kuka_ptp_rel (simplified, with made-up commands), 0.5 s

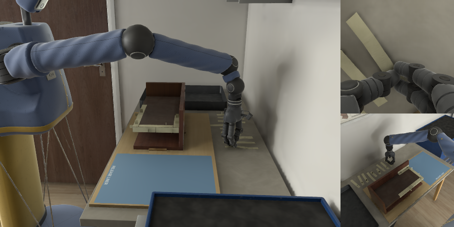R joints 104 12 -127 58 -66 28 -91, 1009 -138 33, 3 1 -100, -65 -76 -2, 0, tips 0 -7 176, 15 4 177, -15 6 178. Torso joints 610. Base. Camera 815 -1462 649, -6 94 -34, 100 7 0

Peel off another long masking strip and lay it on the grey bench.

PTP_REL {A1 -0.29, A2 -0.17, A3 -0.17, A4 -0.47, A5 -0.33, A6 0.77, A7 -0.50}
